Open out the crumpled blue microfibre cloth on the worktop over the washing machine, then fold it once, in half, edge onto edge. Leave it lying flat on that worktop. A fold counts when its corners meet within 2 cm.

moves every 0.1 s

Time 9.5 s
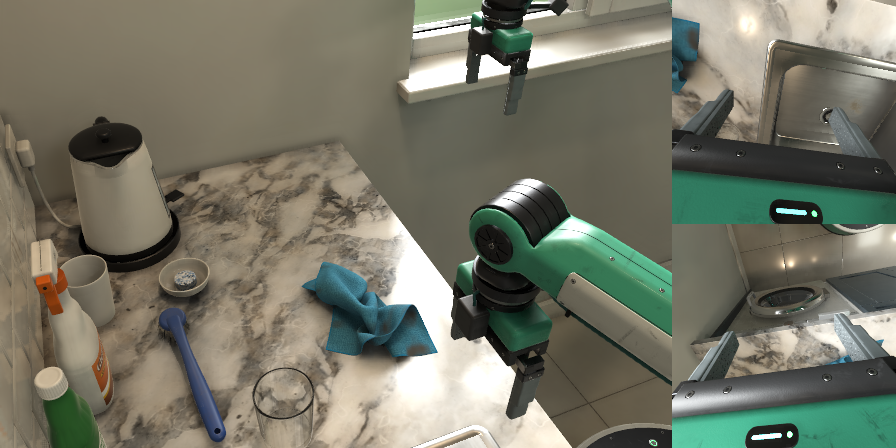C539 R570635500500600501536501407110e644570556 L546653368501600500537500407110e615610306

R502499499 L502499499
R501499500
R499500500499502500500
R496501501498504500500e495509504 L501499500
R493502502496506500500e493515506
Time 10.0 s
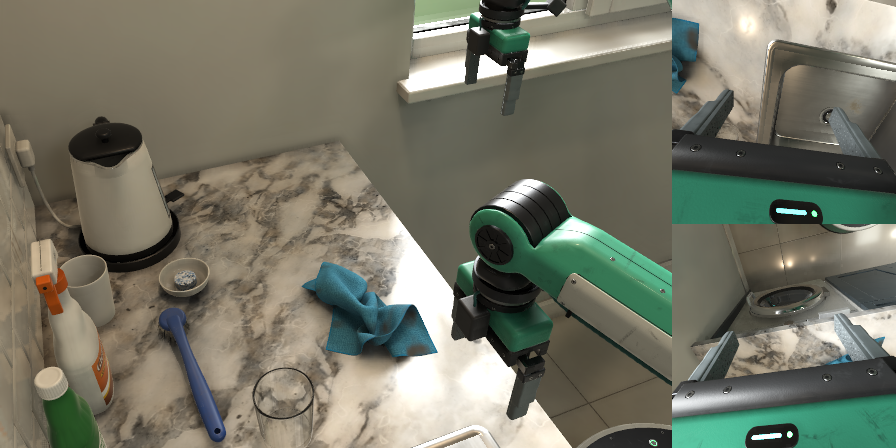C539 R569636500501600500534500406110e643572557 L547653368501600500537500407110e615610306

R489503503494508500500e492520508
R486505503493510500500e489524509
R482508503492513499500e486530509
R479510502491514498500e483534509
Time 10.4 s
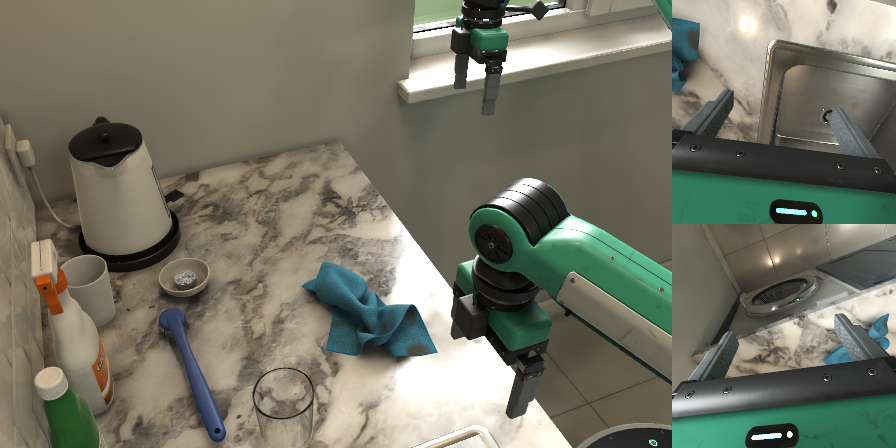C539 R563638502500600490521490403110e639581561 L546653368501600500537500407110e615610306

R476513501490515497500e480538508
R474516499489517496500e477541506
R472519496489518494500e473545503
R470521493489517492500e468545498
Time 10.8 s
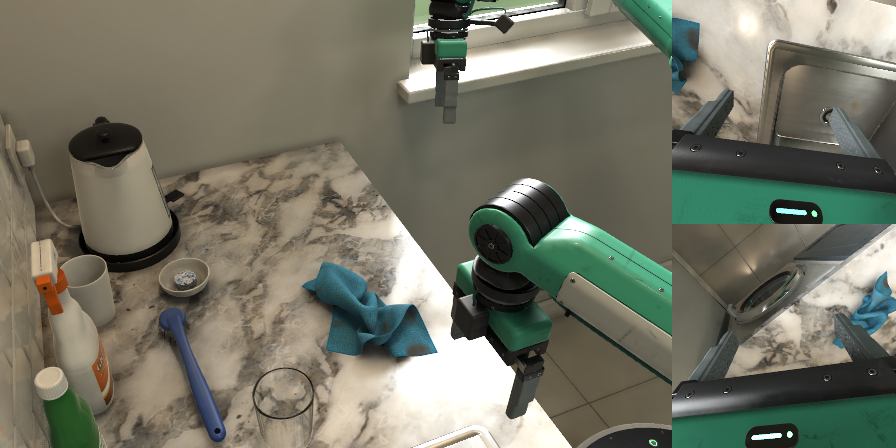C539 R550646502502596472492472404110e630598563 L546653368501600500537500407110e615610306

R468523488490517491500e465545494
R466525481490517490500
R466525475491516489500
R467526470493515487500e456540478
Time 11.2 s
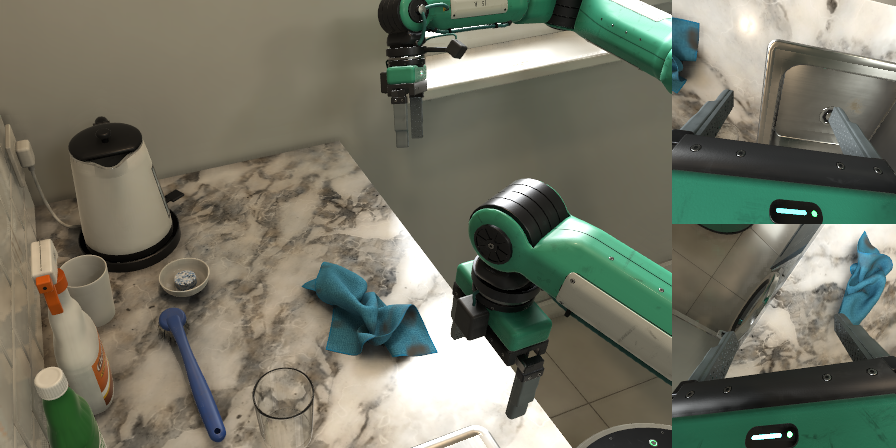C539 R535657495508590456464462415110e614617559 L546653368501600500537500407110e615610306

R467524465495514487500e455533473
R467521459496513487500e454528468
R470518455498511487500e455525464
R472515452499510488500e456519460
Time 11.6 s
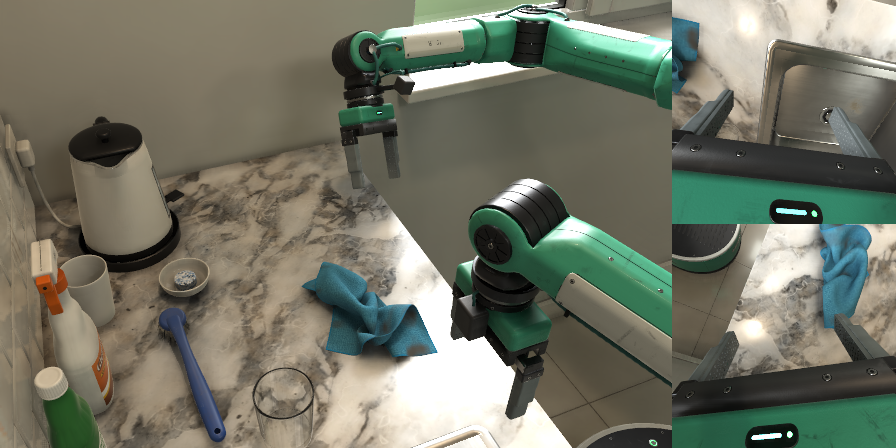C539 R520667478518584448441467426110e595630546 L546653368501600500537500407110e615610306

R475512451501509488500e458514457
R478508450503509489500e461508456
R480505452504508490500e465503457
R483501453504507492500e468500457
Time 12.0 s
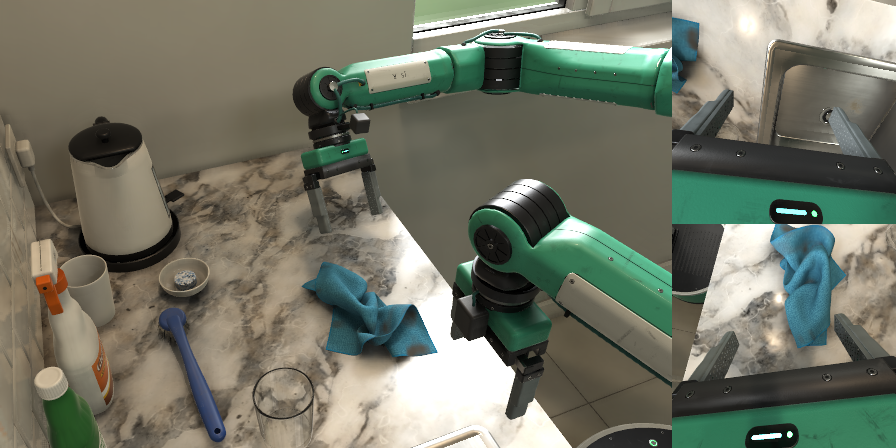C539 R509671456526581448427481434110e579633528 L546654368501600500537500407110e615610306

R486498457505506493500e473497459
R489497460506505494500e476494460
R491495464506505495500e480494463
R493494469505505497500e483493468
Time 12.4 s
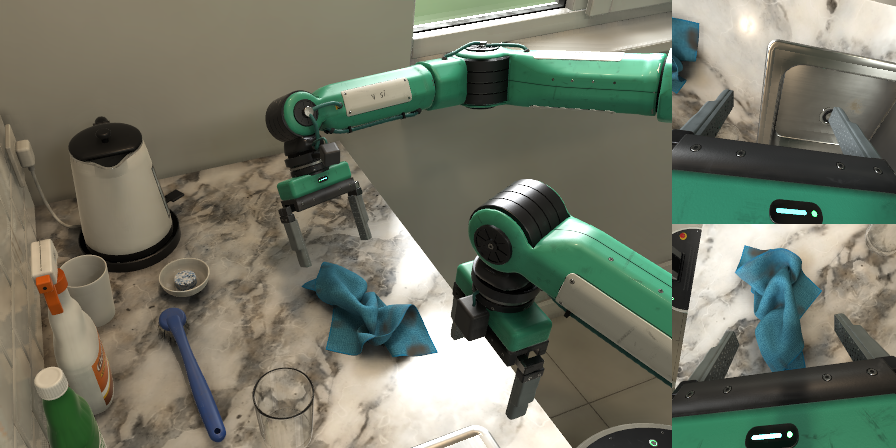C539 R504671441530582452421493439110e568631512 L546654368501600500537500407110e615610306

R494494475504504498500e486493472
R496495480504503498500e490494476
R498496485503502499500
R500496491
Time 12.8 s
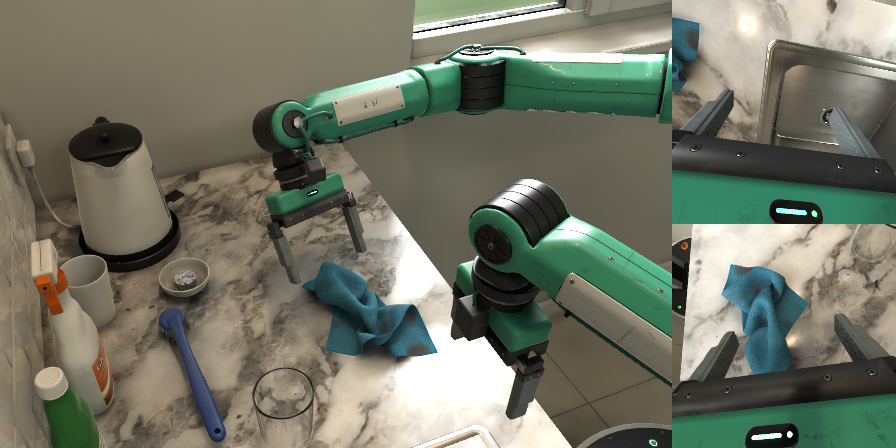C539 R501669430531584456418500443110e564628503 L546653368501600500537500407110e615610306

R501498496
hold
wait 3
R502498500
R503497499
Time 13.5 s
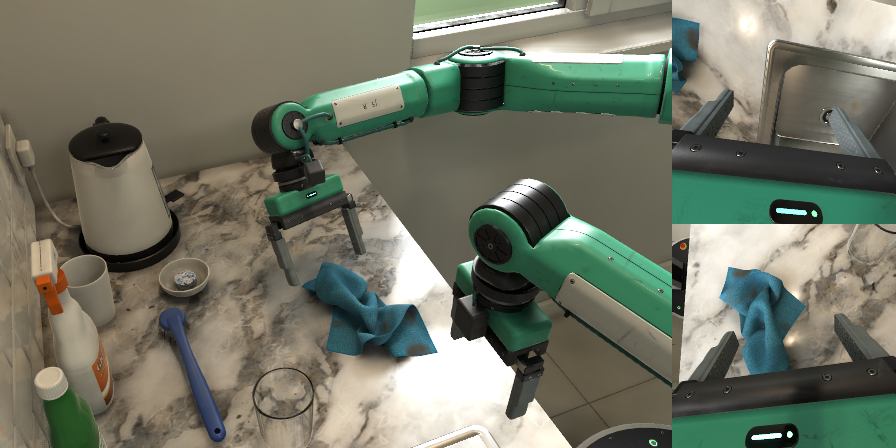C539 R501669429531584456418500443110e564628502 L546653368501600500537500407110e615610306

R503497499
hold
hold
R502501498500500500496 L500503509500497500495
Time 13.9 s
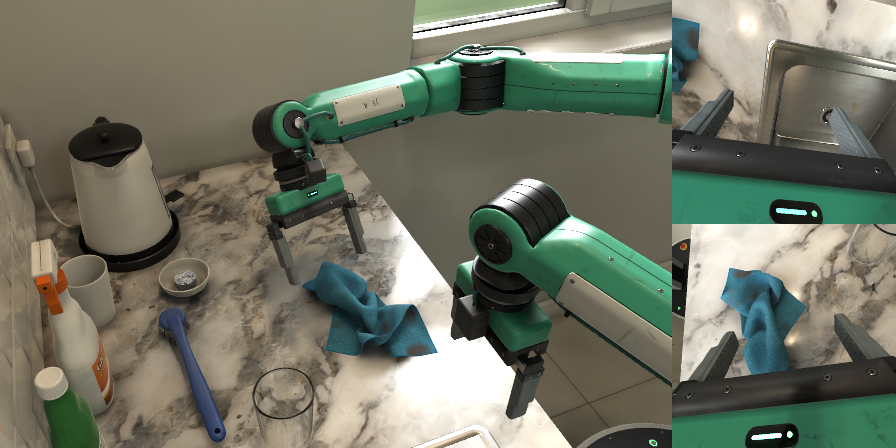C539 R501668429531584456418500443110e564628503 L546653368501600500537500407110e615610306

R503503498501500500490 L498507520500495500488
R503504498 L496510527500493500500
R502504498500500500493 L496511530500492501491
R503505496 L496513530500491501500
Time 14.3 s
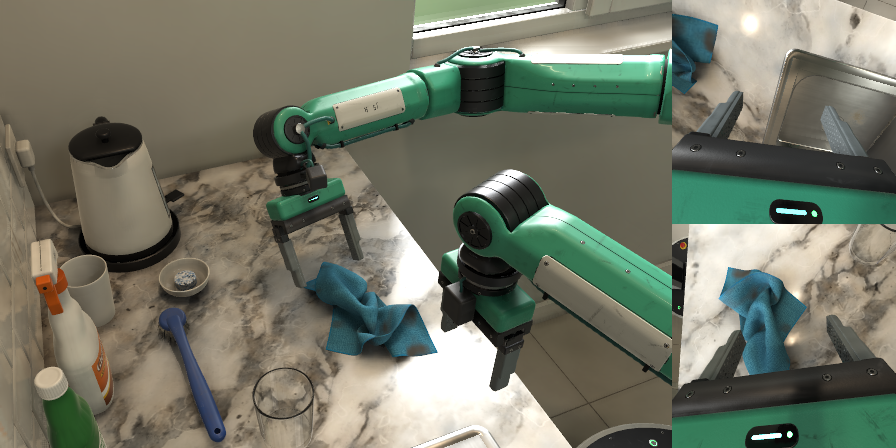C539 R501671428531585456418501443093e564629502 L544658379501600500546500411089e611611314

R503505495500500500492 L496515530500490500491
R503506495 L495516532500490500500
R503507496500500500491 L494515532501489501489
R504507495 L494515532501488501500
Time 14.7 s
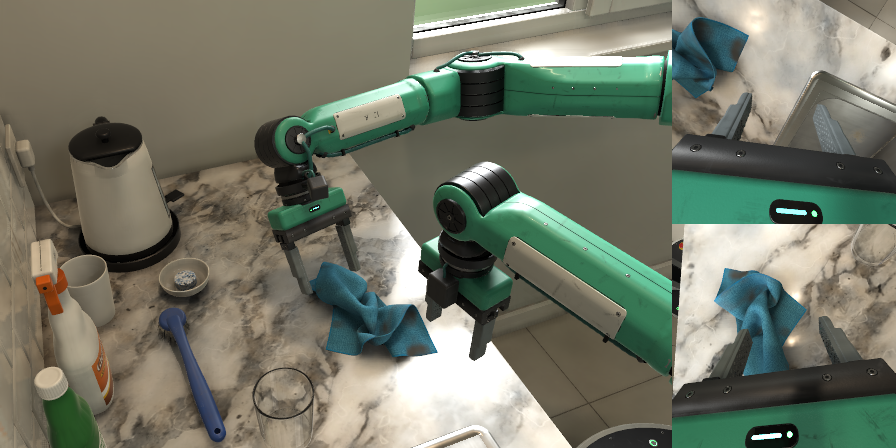C539 R502674427531584456418501443076e564631501 L541665393501600500559500420069e607615326

R505506495500500500492 L495515529500489501490
R505507494 L497515526500488501500
R503507495500500500491 L498515523500488500493
R503507495 L499514520500489500500
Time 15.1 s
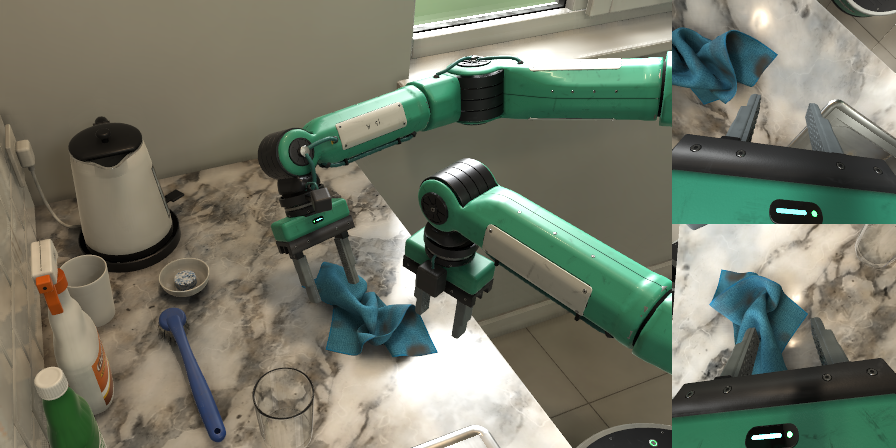C539 R503677425531584456418501443060e564632501 L539671404500600500571500430052e604618338

R503506496500500501492 L500514517500491501494
R503506496 L499513515500492501500
R503506497500501500493 L498513513501493500495
R503506497 L498511510501494500500
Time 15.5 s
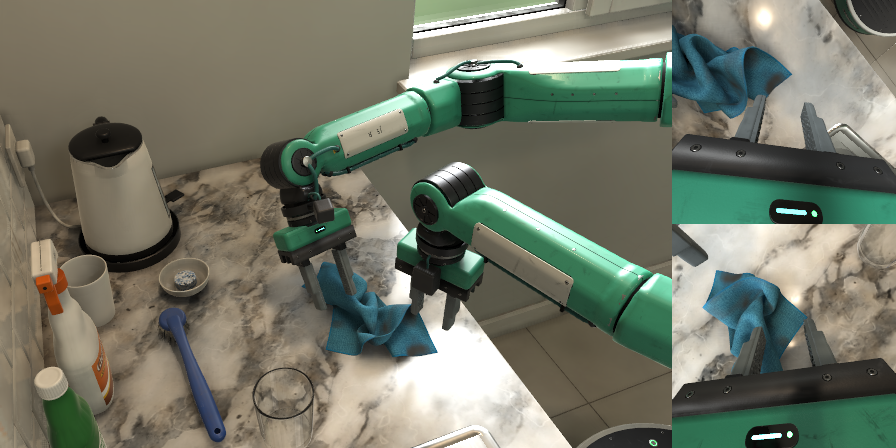C539 R504680423531584456418501443044e564634500 L538677412500600500580500440041e604621345

R503505496500500500494 L499510508500495501496
R503504495 L499508507500495501500
R503504496500500500496 L501508506500495500497
R503503497 L501507503500495500500
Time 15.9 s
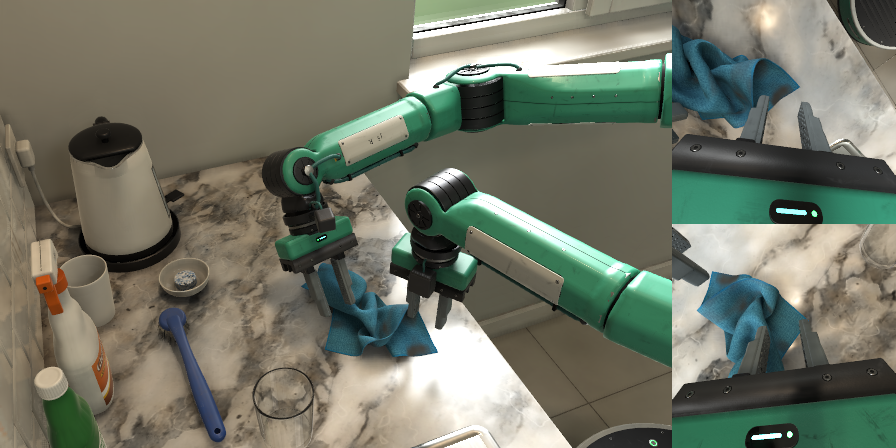C539 R504683422531584456417501444034e564635500 L537683416500600500585500448034e604624350

R502503498 L500506502500496500500
R502502498
hold
L502499499
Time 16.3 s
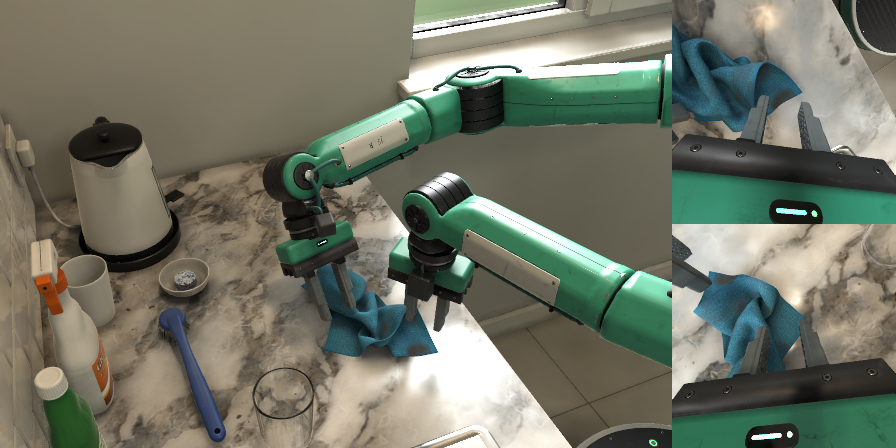C539 R505685421531584456417501444034e564636499 L537684416501600500587500451034e604625351

hold
hold
hold
L502498499
L503498499
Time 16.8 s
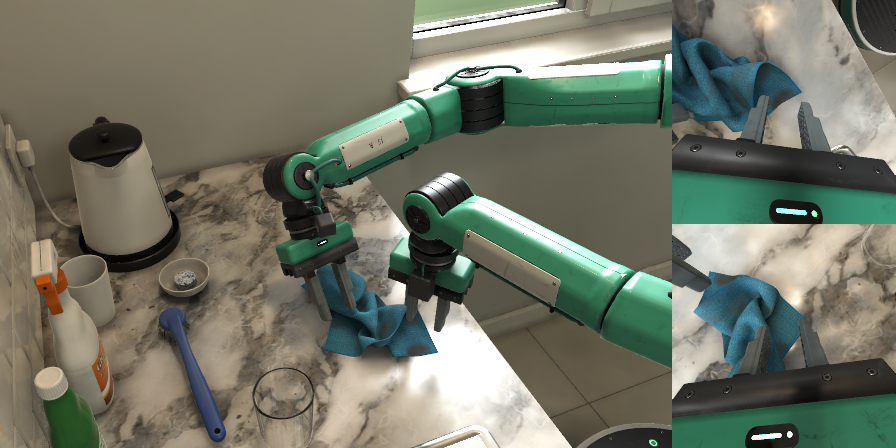C539 R505685421531584456417501444034e564636499 L537684416501600500587500451034e604625351

L503498499
hold
hold
R502503498500500501504 L502503499
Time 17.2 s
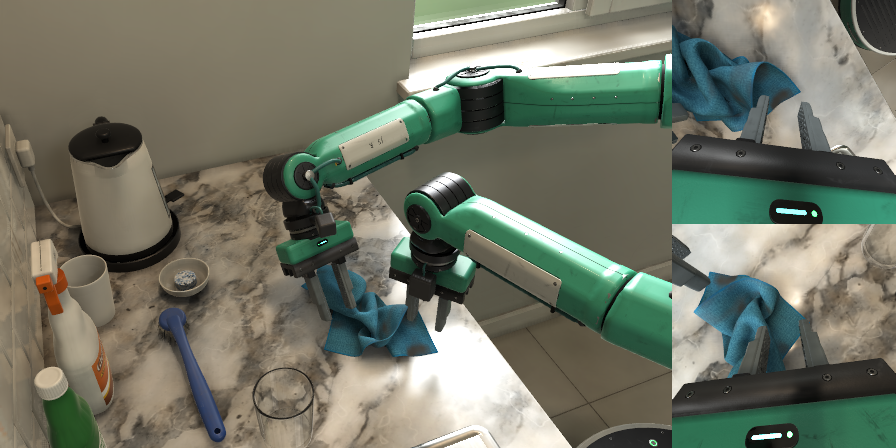C539 R505685421531584456417501444034e564636499 L537684416501600500587500451034e604625350

R503507496 L502508499
R504509494 L502512499
R504510492 L501513500
R505510492 L501513499
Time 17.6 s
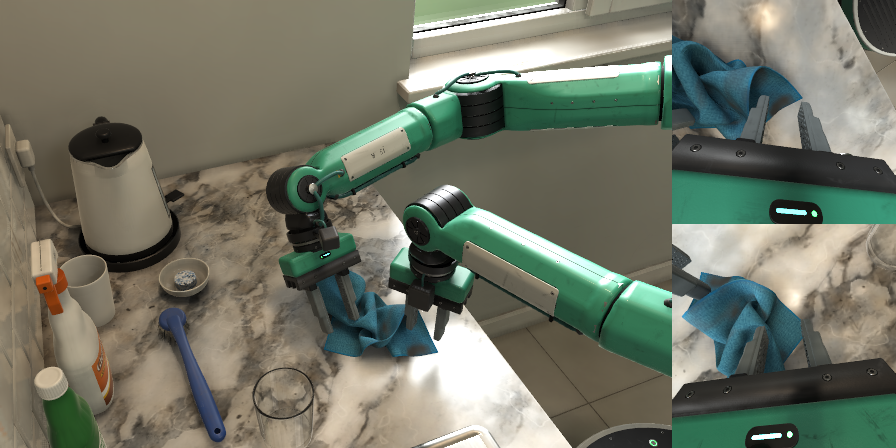C539 R506689418531584456418500443038e564638498 L537690416501600500587500451034e604627351

R505510494 L502514499
R504510496 L502513499
R503510498 L501511499
R502508499 L501508499
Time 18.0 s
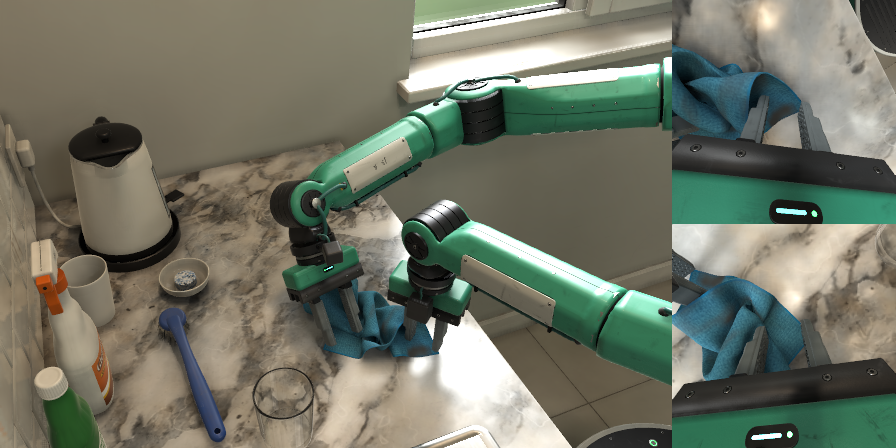C539 R507694417531584456418500443038e565640497 L537696416501600500587500451034e604630351

R502507500 L502506499
R501505500 L503504499
R501504500 L502502499
L502502499
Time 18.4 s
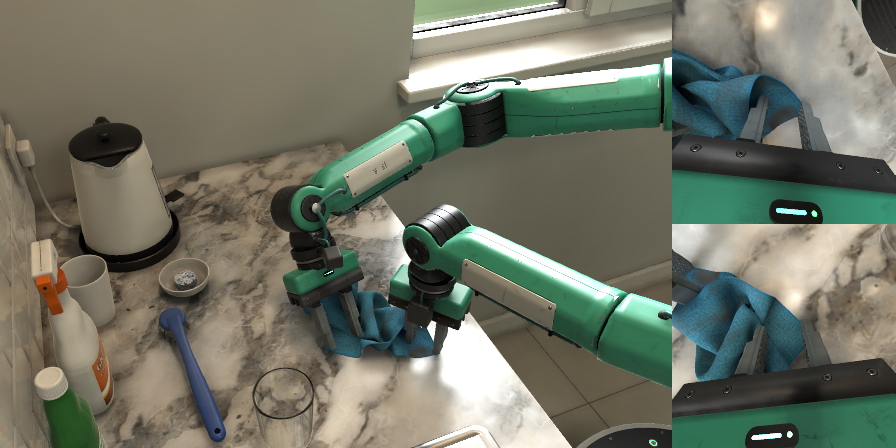C539 R507696417530584456417500444038e565641497 L537697416500600501587500451034e604631351

hold
L501501499500500500500
hold
R501501499501500500492 L502501499
R500494499
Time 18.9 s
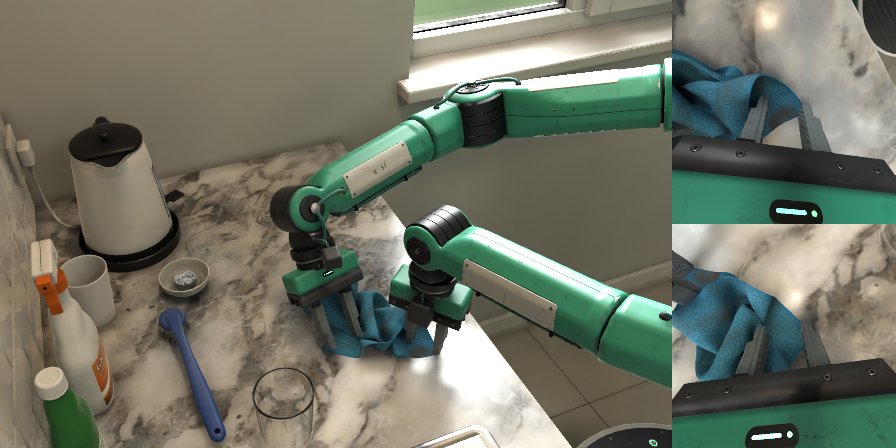C539 R507696417531584456417501444037e565641496 L537697416500600501587501451034e604631351

R499487498
R497482495 L502501499
R495482492
R493491491
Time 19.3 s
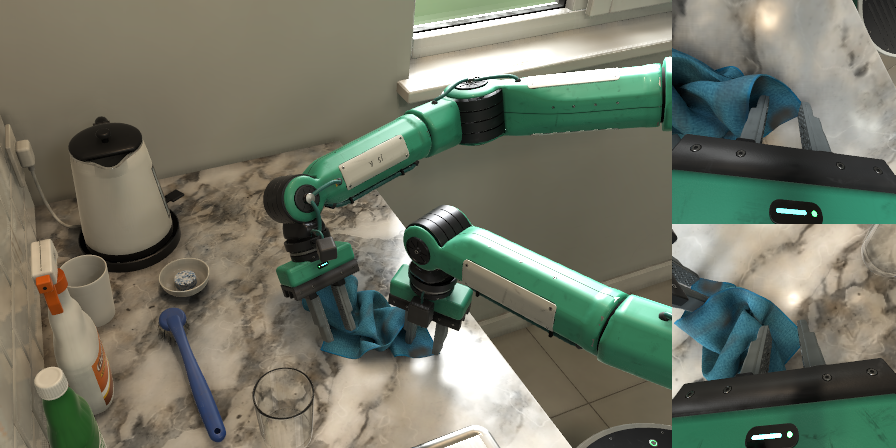C539 R504690415531585456417501444030e563638494 L537697416500600501587501451034e604631351

R493501492
R495509494
R498513497
R502512500
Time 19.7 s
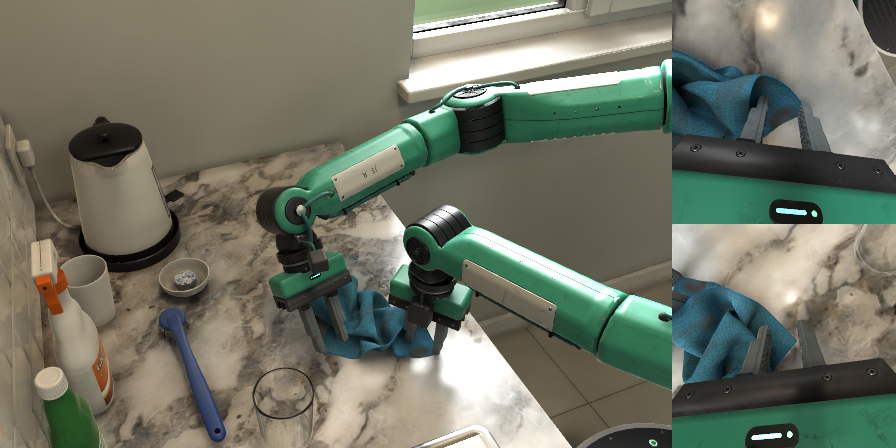C539 R502694413531585457417501444030e562639489 L537697416500600501587501451034e604631351

R506508503
R508503505
R509500504
R507500503
